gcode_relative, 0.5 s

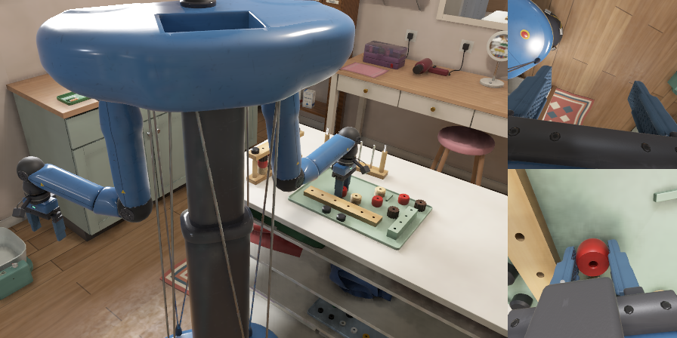R 267 -543 825, 0 0 -100, 59 -81 0, 38. L 220 472 864, 0 0 -100, 64 77 0, 94. Base. Camera -1007 152 1768, 82 -23 -52, -26 -97 2

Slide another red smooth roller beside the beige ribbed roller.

T1 G91 G1 X1.0 Y-1.1 Z29.9 A0.0 B0.0 C0.0 S28.4
